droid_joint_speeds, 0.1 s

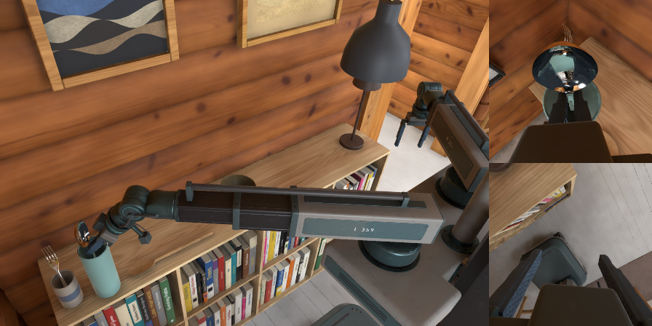R joints 38 3 3 0 -90 0, 370 -423 1023, 0 -1 -100, -62 -79 0, 80. L joints 52 109 109 0 -51 0, 525 774 1076, 39 49 -78, 78 -62 0, 8. Torso joints 772. Camera -191 807 1893, 61 -46 -64, -58 -82 2

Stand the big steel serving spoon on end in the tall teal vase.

[0.00, 0.000, 0.000, 0.00, 0.00, 0.00, 0.00, -0.01, 0.019, 0.019, -0.01, -0.10, 0.02, 1.00, 0.000]
